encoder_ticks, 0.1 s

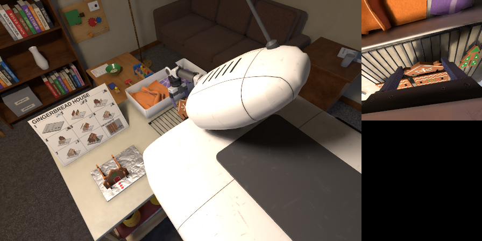R joints 53 91 -104 61 98 -96 2, 769 -266 877, -31 -3 -95, 10 -100 0, 98. Torso joints 683. Base. Camera -4 247 1816, 53 -34 -77, -58 -81 -4
2655,3078,867,2746,3160,954,2067,98,683,0,0,2048

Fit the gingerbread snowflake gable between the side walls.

2597,3076,852,2655,3172,868,2032,96,683,0,0,2048
